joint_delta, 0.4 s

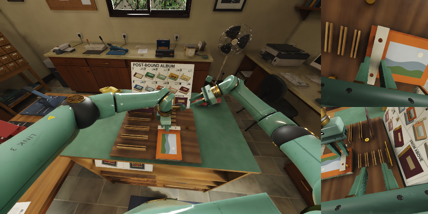R joints 49 43 -36 72 -104 91 -98, 552 -247 144, 15 78 -61, 98 -19 0, 31. L joints 83 -4 -101 66 -117 85 -54, 454 -87 66, -4 -10 -99, -98 18 2, 21. Torso joints 406. Base. Head -7 46. Camera 125 -10 570, 69 -8 -72, -12 -99 0

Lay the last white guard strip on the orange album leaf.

R500500500499500500500500 L486486496457503487478479 B500500500 E500500
